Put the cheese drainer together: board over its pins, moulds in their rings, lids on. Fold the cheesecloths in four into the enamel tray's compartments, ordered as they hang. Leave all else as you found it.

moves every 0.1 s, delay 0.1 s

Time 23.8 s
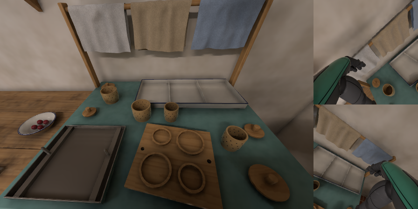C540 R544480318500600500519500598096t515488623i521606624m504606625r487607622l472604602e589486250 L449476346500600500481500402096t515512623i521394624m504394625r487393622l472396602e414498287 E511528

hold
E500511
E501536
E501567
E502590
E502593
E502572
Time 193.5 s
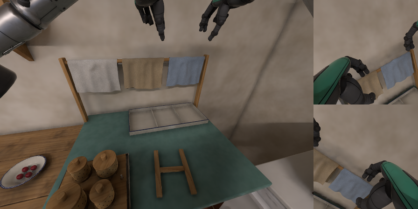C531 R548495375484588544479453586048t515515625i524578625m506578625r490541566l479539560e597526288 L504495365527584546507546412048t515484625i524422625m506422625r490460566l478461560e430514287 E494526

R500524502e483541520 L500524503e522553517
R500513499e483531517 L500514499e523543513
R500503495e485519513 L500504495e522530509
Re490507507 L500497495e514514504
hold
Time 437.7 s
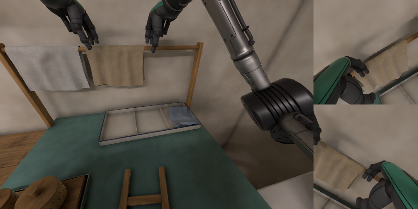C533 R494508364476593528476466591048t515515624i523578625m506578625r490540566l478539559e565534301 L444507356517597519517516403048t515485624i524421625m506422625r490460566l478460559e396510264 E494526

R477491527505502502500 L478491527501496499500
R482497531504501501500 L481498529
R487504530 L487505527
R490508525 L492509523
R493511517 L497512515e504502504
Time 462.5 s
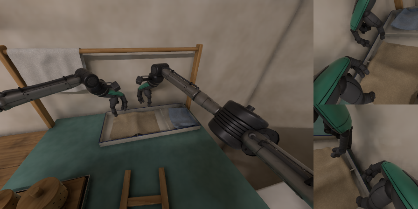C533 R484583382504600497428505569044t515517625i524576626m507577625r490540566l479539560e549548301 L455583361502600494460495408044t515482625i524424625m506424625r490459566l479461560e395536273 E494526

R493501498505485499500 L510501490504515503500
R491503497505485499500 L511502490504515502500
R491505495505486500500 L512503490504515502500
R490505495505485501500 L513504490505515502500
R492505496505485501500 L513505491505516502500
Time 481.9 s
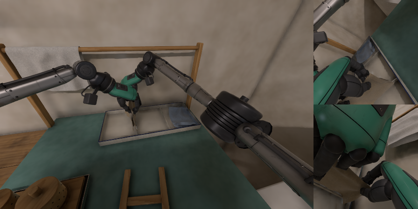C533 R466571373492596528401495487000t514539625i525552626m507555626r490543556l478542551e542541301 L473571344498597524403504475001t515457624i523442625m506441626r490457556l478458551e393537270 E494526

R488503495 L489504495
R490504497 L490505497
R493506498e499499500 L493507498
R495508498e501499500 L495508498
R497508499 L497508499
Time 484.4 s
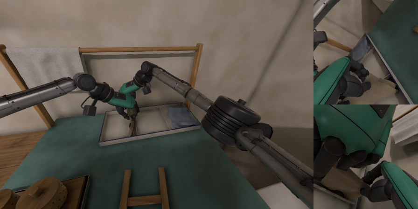C533 R465579373492596528401495488000t514539625i525552626m507555626r490543556l478542551e543544301 L471579344498597525403504476001t515457624i523442625m506441626r490457556l478458551e391541268 E494526

R514507504 L514505503500500501500
R514506504499499501500 L514506503
R514506504 L515506504500500501500
R514506505499500501500 L514506504500500501500
R514507505499500502500 L514506504500500502500
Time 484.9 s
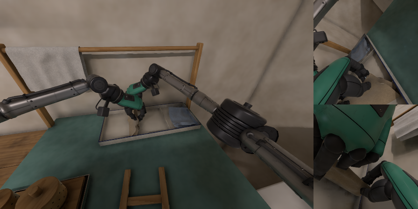C533 R472582375490596528401494487000t514539625i525552626m507555626r490543556l478542551e548547301 L478582346497597524403503476001t515457624i523442625m506441626r490457556l478458551e396540273 E494526

R514507504499499502500 L513507503
R513506504 L513506503500500501500
R510505503 L510505502500500501500
R506504503500500501500 L508503501
R504502502 L504502501
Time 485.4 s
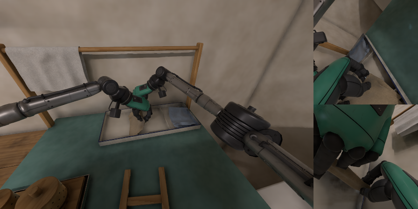C533 R478585377488596526401492486000t514539625i525552626m507555626r490543556l478542551e551549301 L484585348494597524403500476001t515457624i523442625m506441626r490457556l478458551e401541277 E494526

R502500501
hold
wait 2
R501500500 L501500500
R502501501 L502501500500500501500
R504502502 L504502501
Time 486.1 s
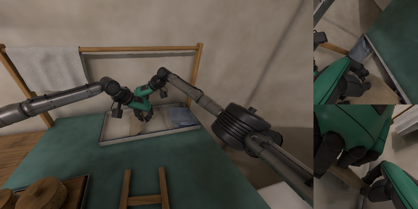C533 R479586377487596526401491486000t514539625i525552626m507555626r490543556l478542551e552550301 L485586348494597524403500476001t515457624i523442625m506441626r490457556l478458551e402541277 E494526

R507503503499500501500 L507504502500500501500
R509505504 L509505503499500501500
R511507504500500502500 L511506504499500502500
R512508504 L512507504e512497508
R513507505500500502500 L513508504500500502500
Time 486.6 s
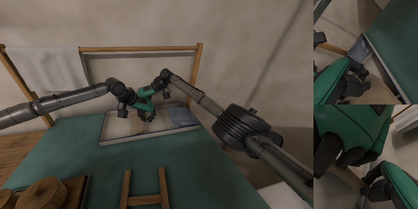C533 R482588379486596526402489486000t514539625i525552626m507555626r490543556l478542551e553551301 L488588350492597523403498476001t515457624i523442625m506441626r490457556l478458551e406542280 E494526

R511506505 L512507504500500502500
R511506505 L512507503
R510507505500500501500 L511507503500500501500
R511506504 L511506503500500501500
R510505503 L510506503t502489496
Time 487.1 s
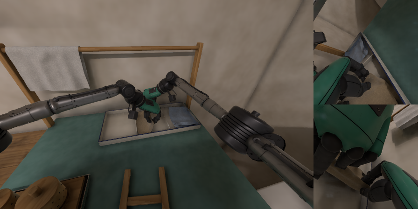C533 R488591381484595526402487486000t514539625i525552626m507555626r490543556l478542551e554552301 L494591352490597522403495476001t514457624i523442625m506441626r490457556l478458551e412541283 E494526

R510504503e501497500 L509506502
R509505503e500496500 L509506502
R508504502e500498500 L509505502500500500500
R508506501e501502500 L509506502
R508505503e500501500 L509505502
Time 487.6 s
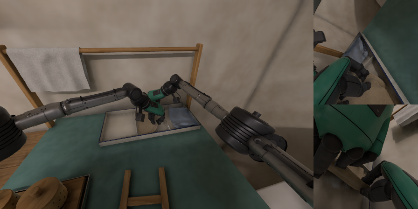C533 R493595383483595526402486486000t514539625i525552626m507555626r490543556l478542551e555553301 L499595354489597522403494476001t515457624i523442625m506441626r490457556l478458551e417543286 E494526

R508506503e499500501 L508505502
R507504503e499500501 L508504502
R507503502 L507503502
R505503501 L506503501
R503502501 L504501501
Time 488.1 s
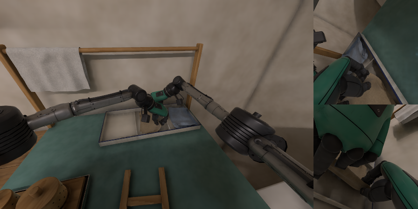C533 R497597384483595526402486486000t514539625i525552626m507555626r490543556l478542551e556553301 L503598355489597522403494476001t515457624i523442625m506441626r490457556l478458551e421544287 E494526

L502501500
R500500500
hold
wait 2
Rt502512496i498494498m499495497r500500501 Lt501492497i500504499m500506497
R501500500t502501499i499503500m500502499r500500503l500500502 Lt501502499i500498499m500500498r500502503l500501501
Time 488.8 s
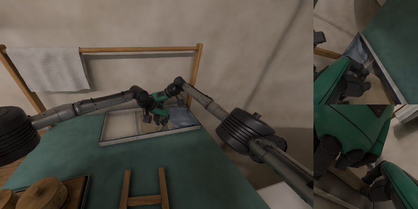C533 R498598384483595526402486486000t514539625i525552626m507555626r490543556l478542551e555553301 L504598355489597522403494476001t515457624i523442625m506441626r490457556l478458551e422544287 E494526

Rt501490500i500514501m500510500r500496506l501497505 Lt500513500i500492500m500493499r500502507l500501504
Rt501486500i500516500m500513500r500497508l501497508 Lt500517501i500490501m500490500r500502506l501502505
Rt500486500i500516500l501498506 Lt500516501i500491501
Ri499506499r500500504 Lt500508500i500496500r500500502l500501502
Rt500497500r500500502l500500501 Lm500499500r500500502l500500502
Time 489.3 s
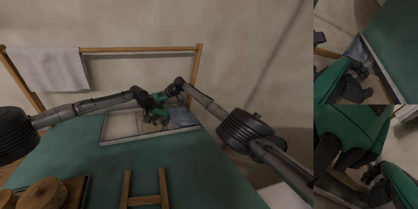C533 R498598384483595526402486486024t515528625i524567626m506567625r490540564l479539558e555553301 L504598355489597522403494476025t515472625i523433626m506433625r490460562l479460556e422544287 E494526

Lr500500502
Lr500500502
Lr500500502l500500502
L501499500
R501499500499500501500
R502498500 L502498500l501501501
R503497500 L502497500
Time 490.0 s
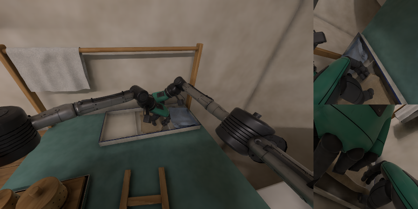C533 R498598384483595525402486486029t515525625i523569626m506569625r490540566l478539559e555553301 L504598355489597522403494476028t515475624i523432625m506431625r490460566l478460559e422544288 E494526

R504496500 L503495500
R504494500 L503494500
R503492500 L503493500500500499500
R502492500 L501492500
R501492500500500499500 L500491500501500498500
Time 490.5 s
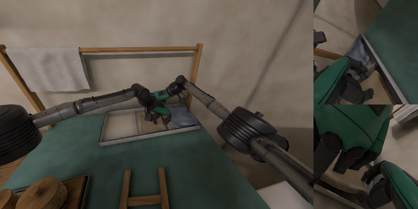C533 R499596385482595525402485486029t515525625i523569626m506569625r490540566l478539559e556552301 L506596355489597522403495476028t515475624i523432625m506432625r490460566l479461560e423544288 E494526

R500492499 L500491500501500498500
R500491499 L500491499501500498500
R500491499500500499500 L500491499500500498500
R500491499 L499492499500500498500
R500491499501499499500 L499493499501500497500
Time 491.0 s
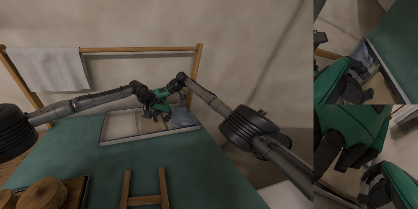C533 R500592385484595525402487486029t515525625i523569626m506569625r490540566l478539559e557551301 L506592355493597523403498476028t515475624i523432625m506432625r490460566l479461560e421543287 E494526

R500492499500500499500 L499492498
R499492499500500499500 L499492498500500498500
R499494499 L499492499500500498500
R499495500 L500495500
R500496500 L500497500
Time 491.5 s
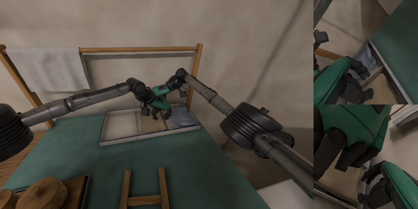C533 R500588384485596525402488486029t515525625i523569626m506569625r490540566l478539559e558549301 L505588355496597524403502476028t515475624i523432625m506432625r490460566l479461560e419542287 E494526

R500497499
hold
hold
hold
B499504500
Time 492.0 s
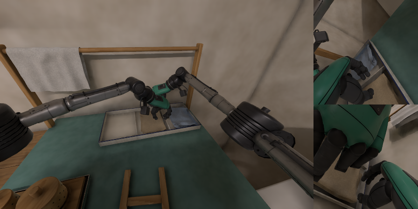C533 R500587384485596525402488486029t515525625i523569626m506569625r490540566l478539559e558549301 L505587355497597524403503476028t515475624i523432625m506432625r490460566l479461560e419542287 E494526

B498515500
R498499499500500499500 L499499499 B496528500
B495538500
B495538501
R498499499 B496531500
